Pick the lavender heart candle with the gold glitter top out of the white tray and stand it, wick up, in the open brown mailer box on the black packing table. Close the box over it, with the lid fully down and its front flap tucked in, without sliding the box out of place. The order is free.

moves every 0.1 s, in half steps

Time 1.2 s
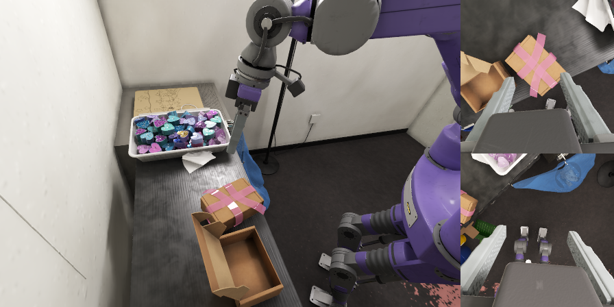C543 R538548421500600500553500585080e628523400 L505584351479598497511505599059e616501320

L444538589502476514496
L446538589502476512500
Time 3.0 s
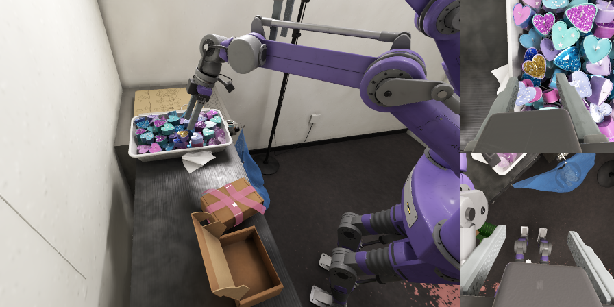C543 R538548421500600500553500585080e628523400 L472612404463592487470501595048e581544352

L482538492
L484540490
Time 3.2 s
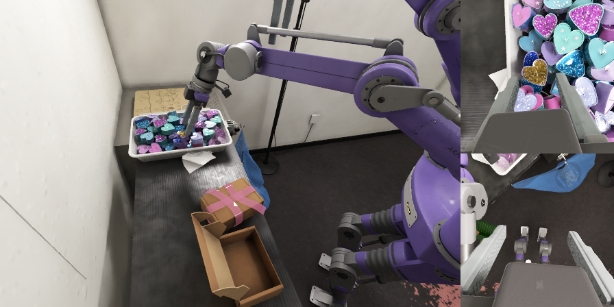C543 R538548421500600500553500585080e628523400 L470617403463592487470501595048e579547352

L488534492
L490528496
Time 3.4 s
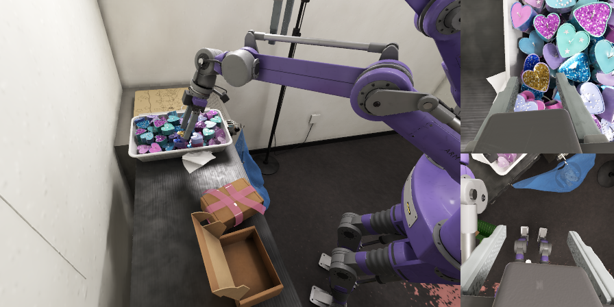C543 R538548421500600500553500585080e628523400 L469620403463592488470501595048e578549352

L494518498
L496510498
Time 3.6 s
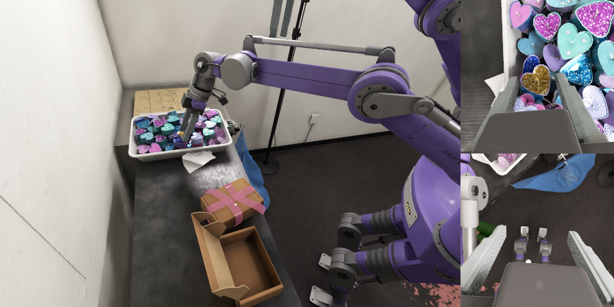C543 R538548421500600500553500585080e628523400 L469622403463592488470501595048e578551352

hold
hold
L500500500500500500478
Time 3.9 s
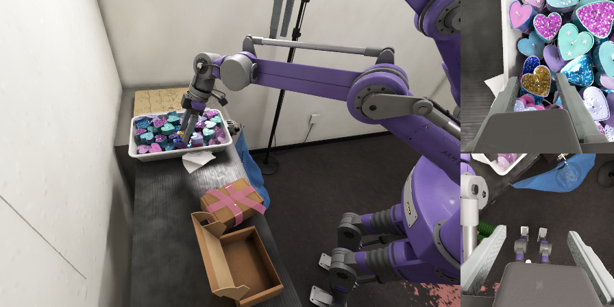C543 R538548421500600500553500585080e628523400 L468622402463592488470501595048e577551352

hold
hold
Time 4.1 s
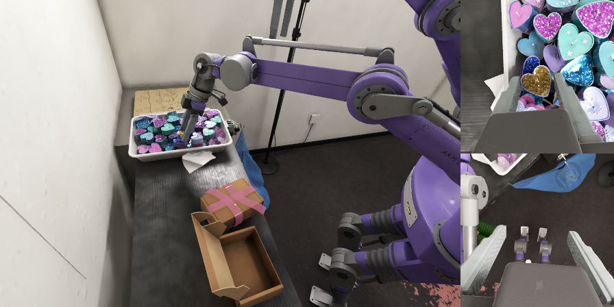C543 R538548421500600500553500585080e628523400 L468622402463592488470501595037e577551352

hold
hold
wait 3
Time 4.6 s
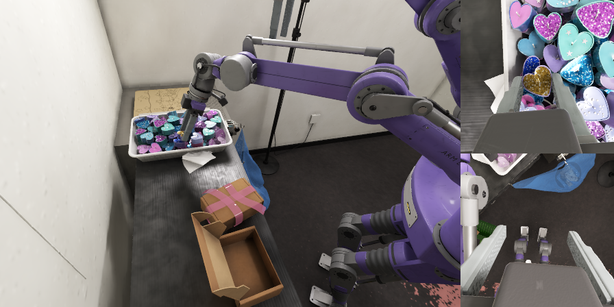C543 R538548421500600500553500585080e628523400 L468622402463592488470501595036e577551352

L500484500
L502466500
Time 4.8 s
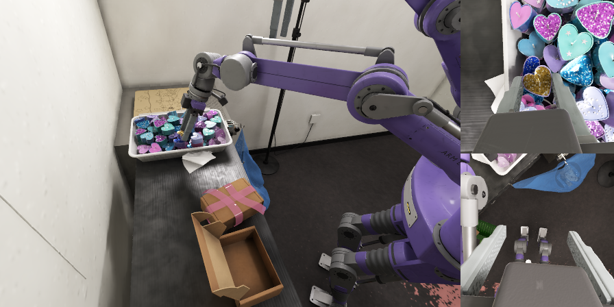C543 R538548421500600500553500585080e628523400 L468621402463592488470501595036e577551352

L510450498
L516440494
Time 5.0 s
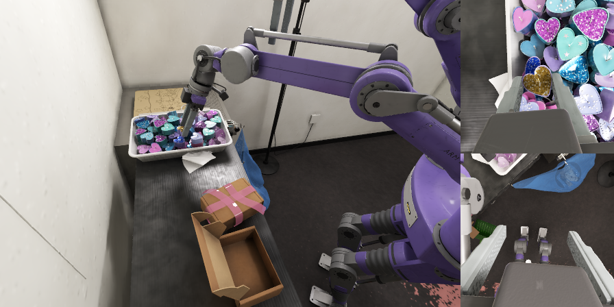C543 R538548421500600500553500585080e628523400 L469616402463592488470501595036e578548352

L518448490
L516464490
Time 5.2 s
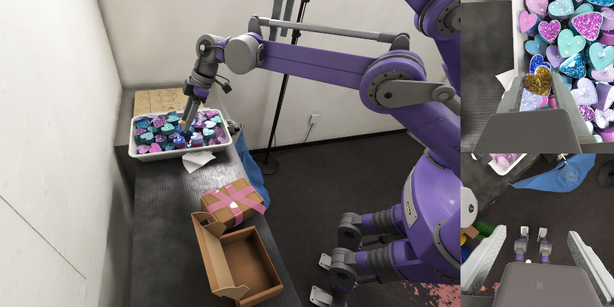C543 R538548421500600500553500585080e628523400 L471609401463592488470501595036e580543351

L508482494
hold
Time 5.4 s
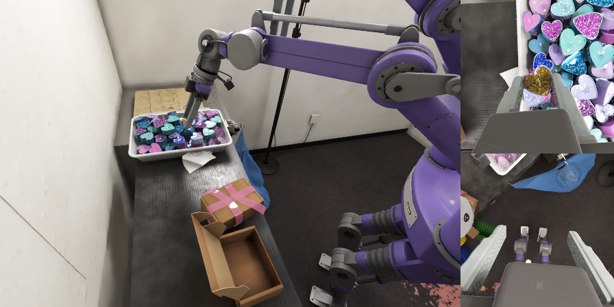C543 R538548421500600500553500585080e628523400 L472607400463592488470501595036e581540350

hold
L512498480
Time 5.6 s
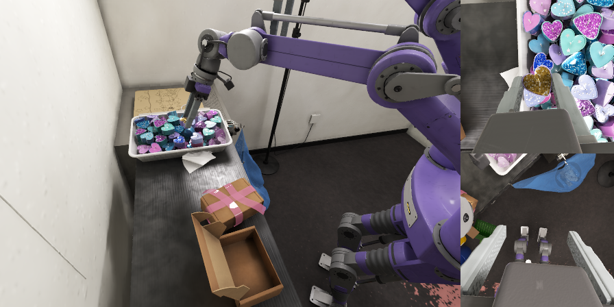C543 R538548421500600500553500585080e628523400 L472607400463592488470501595036e581541350

L525496455
L542496429
